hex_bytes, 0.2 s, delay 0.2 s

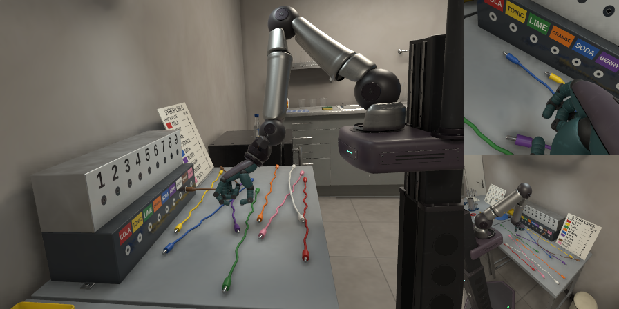R -16 348 908, -3 96 -29, -100 -1 7, 15, tips 17 26 106, 17 68 107, 6 43 74, -10 40 66, -21 39 60. Base. Camera 416, -1 21 98, 100 7 0

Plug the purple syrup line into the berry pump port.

7D17FD88A8067F27A4D71800800800800800800800800800800800800800800800800800800
